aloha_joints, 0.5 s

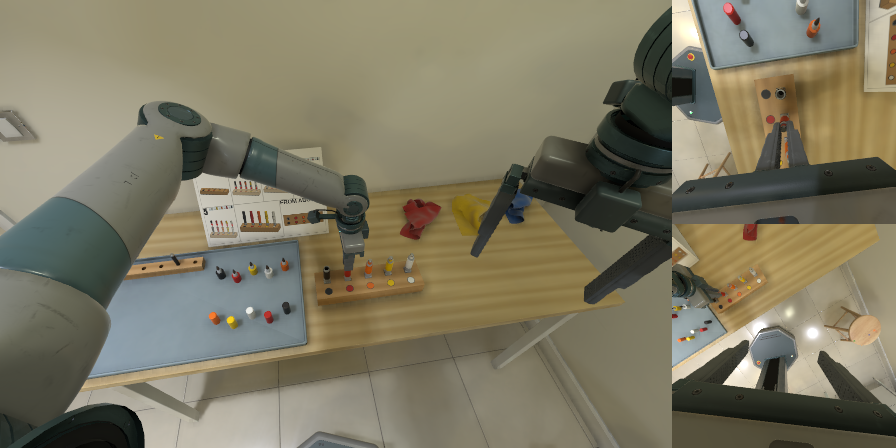R joints 100 47 -73 137 -67 101 -66, 393 -201 488, -1 0 -100, -34 -94 0, 128. L joints 85 18 -118 91 83 -61 5, 595 68 128, 1 0 -100, 94 34 1, 11. Torso joints 892. Base. Camera 134 13 815, 65 13 -75, 19 -98 0
[1.481, 0.315, -2.051, 1.582, 1.456, -1.062, 0.092, 0.08, 1.753, 0.813, -1.282, 2.394, -1.170, 1.758, -1.154, 1.00, 0.892, 0.000, 0.000, 0.000]

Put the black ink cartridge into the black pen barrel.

[1.488, 0.324, -2.046, 1.587, 1.472, -1.070, 0.079, 0.23, 1.753, 0.813, -1.282, 2.393, -1.170, 1.758, -1.154, 1.00, 0.892, 0.000, 0.000, 0.000]
